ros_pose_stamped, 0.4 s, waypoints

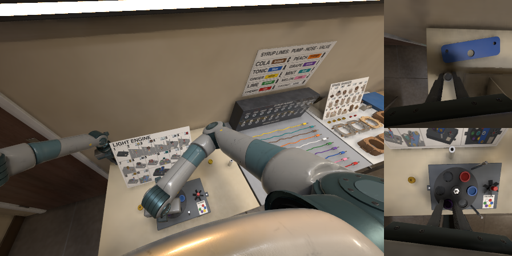R 241 59 105, 0 0 -100, -18 -98 0, 28. L 627 332 19, 0 0 -100, 17 -99 0, 28. Base. Camera 130 -20 811, 62 -18 -76, -28 -96 0
right_pose: {position: {x: 0.2407, y: 0.0592, z: 0.1046}, orientation: {x: 0.996, y: -0.090, z: 0.001, w: 0.002}}
right_gripper: {position: 0.0284}
left_pose: {position: {x: 0.6274, y: 0.3323, z: 0.0193}, orientation: {x: 0.997, y: 0.083, z: -0.001, w: 0.001}}
left_gripper: {position: 0.0284}
base: {forward: 0.0000, left: 0.0000, turn_left: 0.000}

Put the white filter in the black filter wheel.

right_pose: {position: {x: 0.2439, y: 0.0579, z: 0.1225}, orientation: {x: 0.996, y: -0.094, z: 0.001, w: 0.000}}
right_gripper: {position: 0.0434}
left_pose: {position: {x: 0.6270, y: 0.3312, z: 0.0759}, orientation: {x: 0.997, y: 0.083, z: 0.000, w: 0.000}}
left_gripper: {position: 0.0205}
base: {forward: 0.0005, left: 0.0000, turn_left: 0.000}
